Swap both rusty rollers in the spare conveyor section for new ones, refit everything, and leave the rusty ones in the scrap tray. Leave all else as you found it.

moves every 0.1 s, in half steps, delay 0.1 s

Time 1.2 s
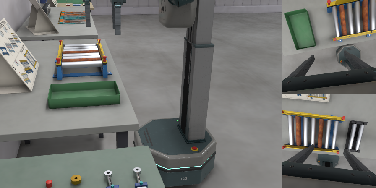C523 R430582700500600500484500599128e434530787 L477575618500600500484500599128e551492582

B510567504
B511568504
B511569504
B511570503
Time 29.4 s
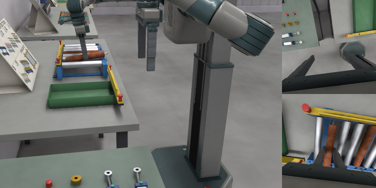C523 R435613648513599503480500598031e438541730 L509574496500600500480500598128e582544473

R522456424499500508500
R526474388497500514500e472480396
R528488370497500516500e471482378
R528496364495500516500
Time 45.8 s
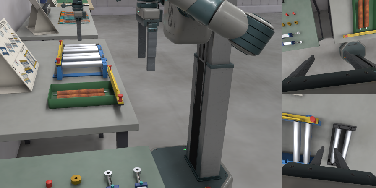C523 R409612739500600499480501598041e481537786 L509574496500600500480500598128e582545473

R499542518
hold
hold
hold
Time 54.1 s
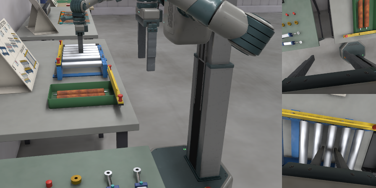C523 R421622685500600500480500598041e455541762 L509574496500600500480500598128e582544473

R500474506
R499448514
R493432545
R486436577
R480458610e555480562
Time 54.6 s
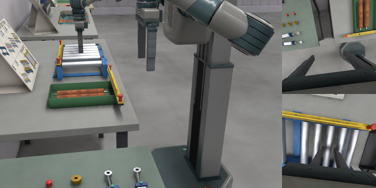C523 R420615687500600500480500598041e457538764 L509575496500600500480500598128e582544473

R475478626e563488567
R476494632e565494565
R476500634e565500559
R476498632e560502552
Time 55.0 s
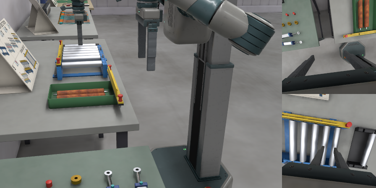C523 R417610706500600500480500598041e467536775 L509574496500600500480500598128e582544473

R476498632e555502544
R474498632e551502540
R474498634e547500533
R474498634e542502529
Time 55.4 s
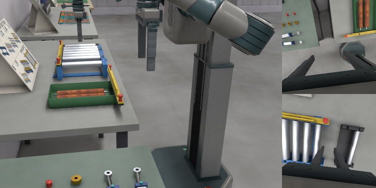C523 R412610731500600500480500598041e479536785 L509574496500600500480500598128e582544473

R476500632e536502525
R477514624e527504518
R480532612e517506511
R486548577
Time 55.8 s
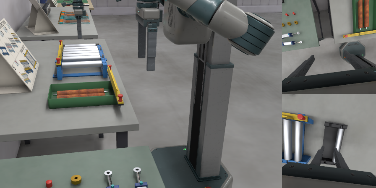C523 R408611751500600499480501598041e484536788 L509574496500600500480500598128e582544473

R493552543
R499538514
R502520502
hold
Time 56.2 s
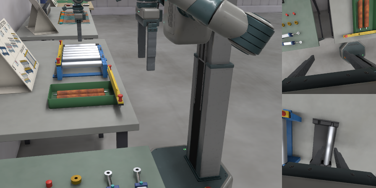C523 R405619761500600500480500598041e485538788 L509574496500600500480500598128e582544473

hold
hold
hold
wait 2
R502498498
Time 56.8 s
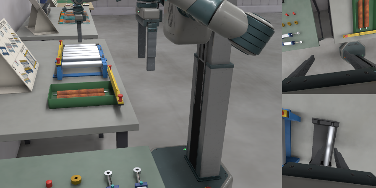C523 R406620761500600500480500598041e485538788 L509574496500600500480500598128e582544473

hold
hold
hold
R502520500
R502540500
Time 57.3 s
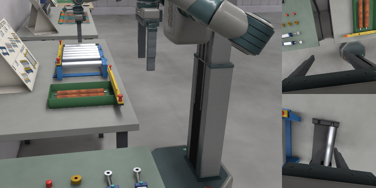C523 R406620760500600500480500598041e485538788 L509574496500600500480500598128e582544473

R502556500
R500554500
R502538500
R502518500
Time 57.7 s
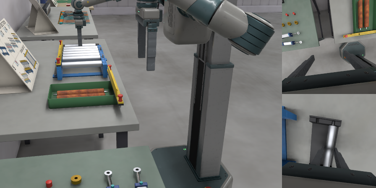C523 R406630760500600500480500598041e484541787 L509574496500600500480500598128e582544473

hold
R502498500500500500460
hold
hold
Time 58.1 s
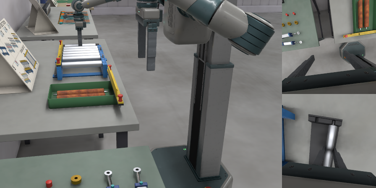C523 R406630760500600500480500598031e484541787 L509574496500600500480500598128e582544473

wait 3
R502476500
R502452500
R508420501
R520398499
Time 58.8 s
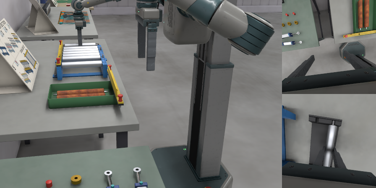C523 R406628760500600500480500598031e484541787 L509574496500600500480500598128e582544473

R532392476
R540402445
R543436407
R541466381e481486489 Le496496500
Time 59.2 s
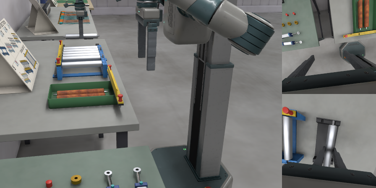C523 R410611757500600500480500598031e488537790 L509574497500600500480500598128e582544473

R542488364
R540494361
R540498359498500498500
R538498359498500496500
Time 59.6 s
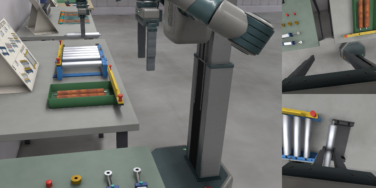C523 R416607736500600501480499598031e484535787 L509574496500600500480500598128e582544473

R536498359500500494500
R533496357499500492500e415492434 Le498496498
R531498357501500492500e412490426
R532496359499500492500e412492416
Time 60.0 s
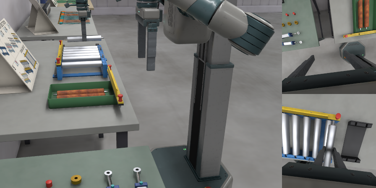C523 R422608713502600501480499598031e472536779 L509574496500600500480500598128e582544473

R532494359502500494500e413494410
R534496359500500494500e417498406
R534498359500498494500e418500396
R532496359499498492500e421496388
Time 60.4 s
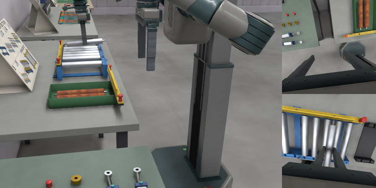C523 R427607689506600502481499598031e458534765 L509574496500600500480500598128e582544473

R532496361499500492500
R530498361500500494500
R530502367500500494500
R527512378500500494500
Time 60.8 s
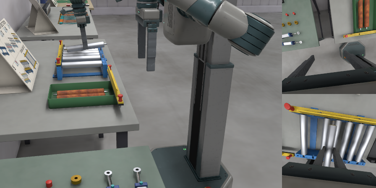C523 R432607665511599503480500598031e445534745 L509575496500600500480500598128e582544473

R518530414500500496500
R507542453
R501534488
R500518500
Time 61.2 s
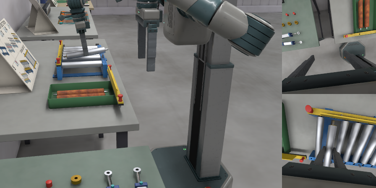C523 R435612648514599503480499598031e438537730 L509575496500600500480500598128e582544473

hold
hold
hold
hold
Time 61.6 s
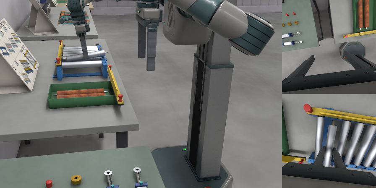C523 R435614647513599503480500598031e438539729 L509574496500600500480500598128e582544473

hold
hold
R500496506
hold
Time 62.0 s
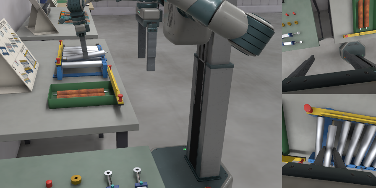C523 R435614647513599503480500598031e438539729 L509574496500600500480500598128e582544473

hold
R502496504
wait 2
R500504502
R496512500
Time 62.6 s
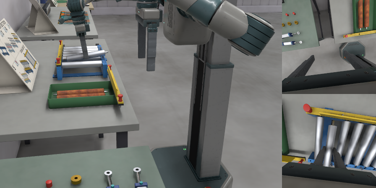C523 R435614648513599503480500598031e438539730 L509574496500600500480500598128e582544473

R492514501
R488510501e497502490
R486504501e497498490
R488500499
